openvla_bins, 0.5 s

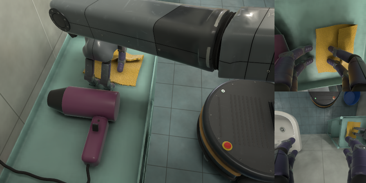R -22 -508 662, 1 59 81, -15 80 -58, 151, tips 22 -87 176, 22 87 176, -22 87 176, -22 -87 176. L -82 -50 699, 1 56 83, 33 -78 53, 46, tips 22 32 176, 22 -33 176, -22 -32 176, -22 31 175. Camera 1356, -1 -59 -81

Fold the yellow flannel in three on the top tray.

128 128 128 128 128 128 255 128 128 128 128 128 128 128 128 128 128 128 128 128 128 129 128 128 128 77 128 128 128 128 129 128 128 129 128 128 127 128
